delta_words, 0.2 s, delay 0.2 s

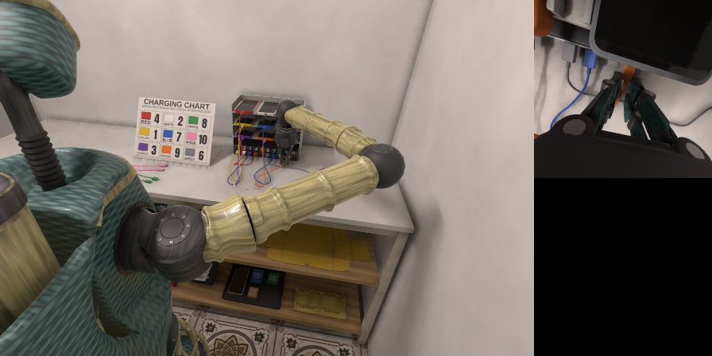R 96 598 1103, 3 99 16, 98 0 -18, 15. Base. Camera 1392, 1 54 84, 100 -3 0

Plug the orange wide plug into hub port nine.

R right 2 away 8 tipaway 0 close 9 B500500500
